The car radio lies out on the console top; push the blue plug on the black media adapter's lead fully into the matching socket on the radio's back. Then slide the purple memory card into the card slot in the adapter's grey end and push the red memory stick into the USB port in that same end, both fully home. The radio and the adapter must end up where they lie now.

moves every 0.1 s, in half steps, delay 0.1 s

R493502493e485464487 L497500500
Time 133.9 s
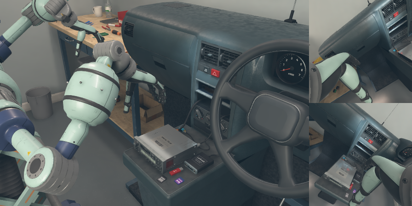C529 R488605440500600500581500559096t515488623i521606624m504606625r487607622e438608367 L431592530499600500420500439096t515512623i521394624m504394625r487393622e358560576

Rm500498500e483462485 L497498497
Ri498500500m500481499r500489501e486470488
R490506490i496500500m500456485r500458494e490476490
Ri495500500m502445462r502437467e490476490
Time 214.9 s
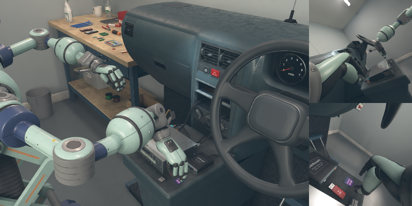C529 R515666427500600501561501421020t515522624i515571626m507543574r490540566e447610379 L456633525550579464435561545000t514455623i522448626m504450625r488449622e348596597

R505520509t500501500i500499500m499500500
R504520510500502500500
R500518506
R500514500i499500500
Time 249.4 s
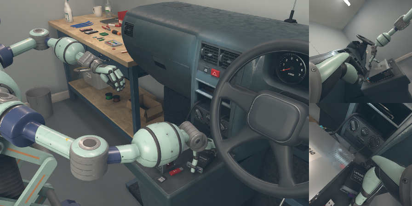C529 R541673451502600502569497573096t515483621i521608623m504610623r487611619e453616389 L456633525550579464435561545000t514455623i522448626m504450625r488449622e348596597

hold
Ri501504498
Ri501505497
Ri501505497
Ri500503498
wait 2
R496484496
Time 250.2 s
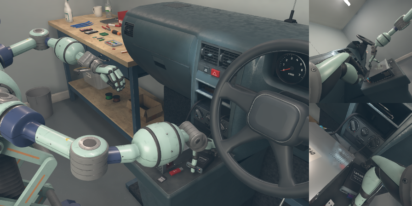C529 R541673451502600502569497573096t515484621i521606624m504610623r487611619e453616389 L456633525550579464435561545000t514455623i522448626m504450625r488449622e348596597

R495468494i500504498
R495456494
R496456498i500504498
R497470500
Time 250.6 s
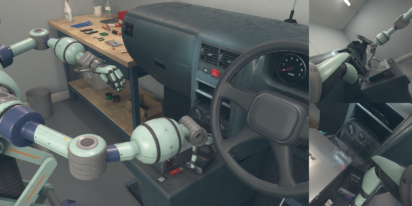C529 R541665450502600502569497573096t516484621i521606624m504610623r487611619e453613387 L456633525550579464435561545000t514455623i522448626m504450625r488449622e348596597

hold
hold
hold
Rm500499500
Rt500501501i499503499m500485501r500492502
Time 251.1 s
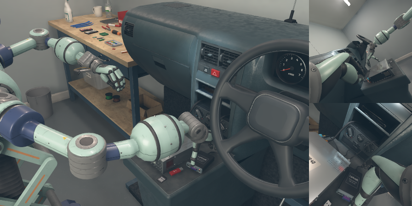C529 R541664450502600502569497573096t516484621i521606624m504610623r487611619e453613387 L456633525550579464435561545000t514455623i522448626m504450625r488449622e348596597

Rt499502501i496501499m500454489r500459498
Rt499504502i495500500m501440466r502434472
Rm502453453r502443451
Rt500502501m502479464r503473451
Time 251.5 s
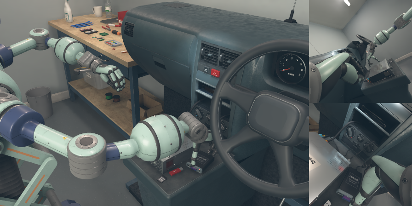C529 R541664450502600502569497573076t515487622i516606623m505548592r489545594e453613387 L456634525550579464435561545000t514455623i522448626m504450625r488449622e348596597

Rr501495473
Rm500499495
Rm500500498r500500498
Rt500501501i499494502r500500499
R495496494500512500500t500504501i499493502
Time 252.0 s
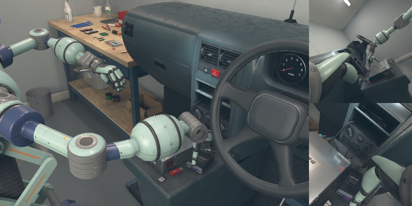C529 R541664450502600502569497573072t515487623i516606624m506543575r490540567e453613387 L456634525550579464435561545000t514455623i522448626m504450625r488449622e348596597

R493492490500530500500t500505501
R491488484499546501500t500505501i500498500
R489488480500558503500
R488488478500564503500
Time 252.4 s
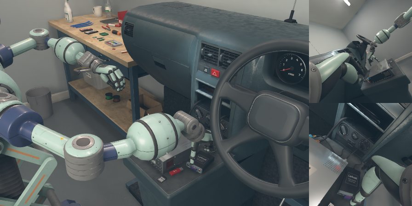C529 R540663448502600501582498557064t515493624i515599625m506543574r490540566e451612384 L456634525550579464435561545000t514455623i522448626m504450625r488449622e348596597

R486488480498566504500e514492520
R481492477500568506500
R474498475503568509500
R467504474504566510500
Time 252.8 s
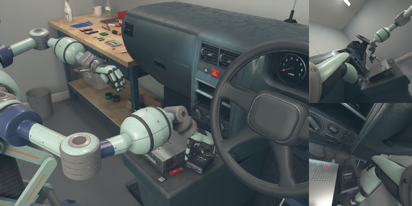C529 R536661443498600501600502503063t515494624i515599625m506543574r490540566e450609382 L456634525550579464435561545000t514455623i522448626m504450625r488449622e348596597

R463506472502566511500
R461508471504566513500
R463508472504566513500
R465512475504562513500
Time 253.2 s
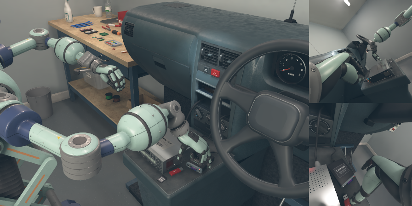C529 R529662437492599507588510454063t515494624i515599625m506543574r490540566e450610383 L456634525550579464435561545000t514455623i522448626m504450625r488449622e348596597

R467518479504556510500
R474524486503538509500
R484526498501516504500
R491518503
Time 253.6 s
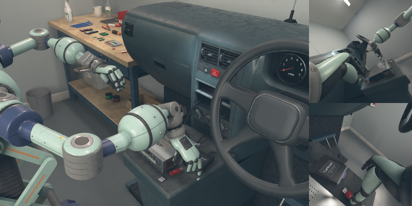C529 R523667433489599513566517427063t515494624i515599625m506543574r490540566e451611384 L456633525550579464435561545000t514455623i522448626m504450625r488449622e348596597

R496506501
hold
hold
hold
R494512500
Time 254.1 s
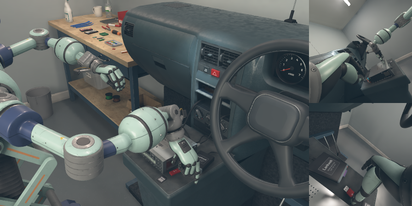C529 R522669434488599513566517427063t515494624i515599625m506543574r490540566e451612384 L456633525550579464435561545000t514455623i522448626m504450625r488449622e348596597

R492522500
R493524498
R497520497
R502516496
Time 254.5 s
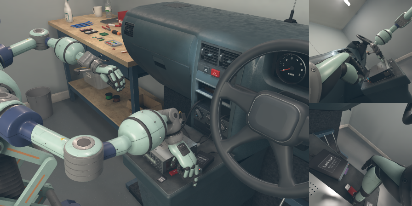C529 R521673434488599513566517427063t515494624i515599625m506543574r490540566e451613384 L456634525550579464435561545000t514455623i522448626m504450625r488449622e348596597

R503510492
R505504487
R506500486e511502520
R508498485e512496519
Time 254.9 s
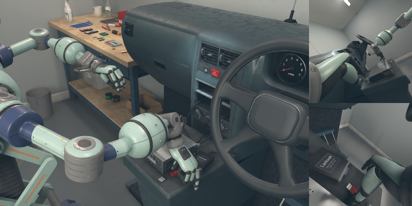C529 R523675433488599513566517427063t515494624i515599625m506543574r490540566e451613384 L456634525550579464435561545000t514455623i522448626m504450625r488449622e348596597

R508496485e512500519
R508496485e511510520
R507496487
R506496489
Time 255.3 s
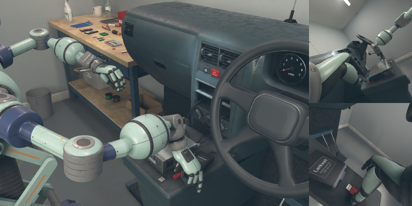C529 R525675429488599513566517427063t515494624i515599625m506543574r490540566e451612384 L456633525550579464435561545000t514455623i522448626m504450625r488449622e348596597

R505490490
R502478496
R497474500
R494482500
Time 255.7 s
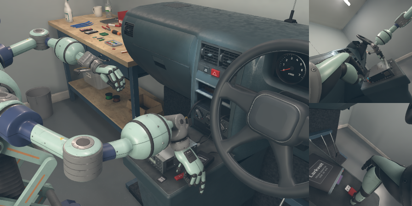C529 R526672428488599513566517427063t515494624i515599625m506543574r490540566e451611384 L456634525550579464435561545000t514455623i522448626m504450625r488449622e348597597

R496492498
hold
hold
R489494502506498489500t500503500i500497500
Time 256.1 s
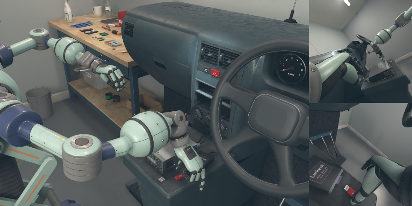C529 R526671428488599513566517427063t515494624i515599625m506543574r490540566e450611383 L456633525550579464435561545000t514455623i522448626m504450625r488449622e348597597

R480490508509498478500t500506500i500494500
R473486509511500471500t500509500i500491500
R471486510514498468500t500510500i500490500
R471486510515498469500t500511500i500490500
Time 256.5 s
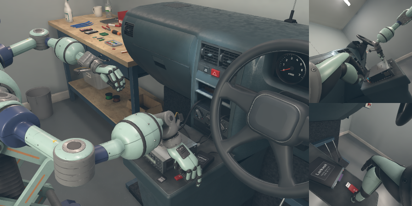C529 R523669431506598519569510429051t515501624i515591625m506543574r490540566e444609374 L456633524550579464435561545000t514455623i522448626m504450625r488449622e348596597

R471488510514498471500t500511500i500489500
R474488511511498473500t500511500i500489500
R477490508511498479500t500511500i500489500
R487494504507500487500t500509500i500489500
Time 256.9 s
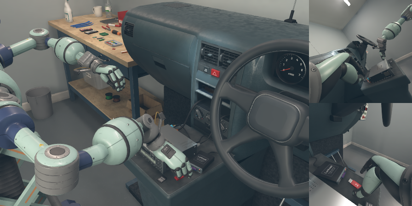C529 R518666434526592529572501430031t515515624i515578625m506543574r490540566e438607368 L456633525550579464435561545000t514455623i522448626m504450625r488449622e348596597

R496500498502500496500t500509500i500495500
Rt500502500i500495500
Rt500503500
R497498500t500501500i500498500
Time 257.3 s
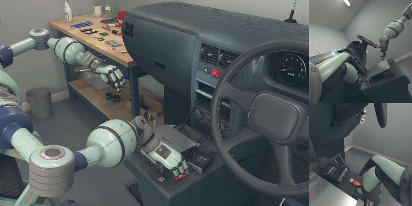C529 R517666434530591530572500431019t515523624i515570625m506543574r490540566e437607367 L456634525550579464435561545000t514455623i522448626m504450625r488449622e348597597

Rt501507499i501493499m500500499r500500498
R499498499500502500500t500502500i500499500m500501500r501500500
R500504500499510499500t500505499i500495499m500500499r500500499
R503512500496520498500t499499500i499503500m500500501r500500501
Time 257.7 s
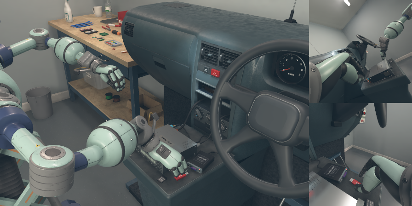C529 R518666434530591529571499429013t515527624i516566625m506544574r490540565e439608368 L456633525550579464435561545000t514455623i522448626m504450625r488449622e348597597

R504518502496526498500
R504520502496526498500
R501522501497516500500
R499520499
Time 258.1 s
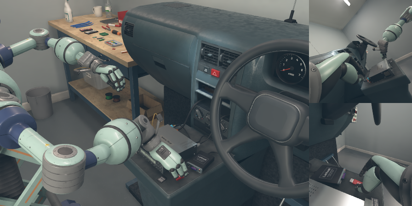C529 R519670434535591521557497418014t515526624i515568625m506544575r490540566e444611374 L456634525550579464435561545000t514455623i522448626m504450625r488449622e348597597

hold
hold
R499498499
hold
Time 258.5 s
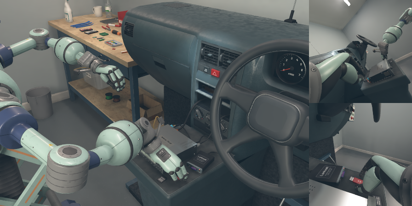C529 R519672434535591521557497418014t515526624i515568625m506544575r490540566e444612374 L456634525550579464435561545000t514455623i522448626m504450625r488449622e348597597

hold
R499502499
R499504499
R497506500
R499498499
R499498499t500499501
